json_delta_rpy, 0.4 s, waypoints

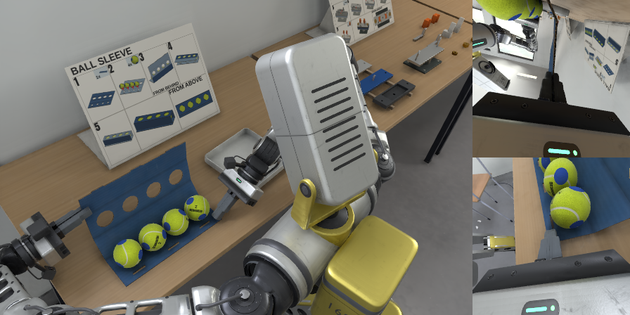R 318 -30 18, 13 74 -66, 99 -17 1, 0. L 489 231 131, -12 -98 13, 99 -12 -4, 2. Base. Camera -110 495 899, 42 -57 -70, -77 -64 6

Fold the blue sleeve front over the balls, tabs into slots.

{"right": {"position": {"x": 0.5, "y": -0.9, "z": -4.6}, "rotation": {"roll": -0.6, "pitch": 0.3, "yaw": -0.3}, "grip": 0.04}, "left": {"position": {"x": -2.4, "y": 0.5, "z": 1.2}, "rotation": {"roll": -0.7, "pitch": -1.4, "yaw": 0.0}, "grip": 0.00}, "base": {"forward": -0.1, "left": 0.0, "turn_left": 0.0}}
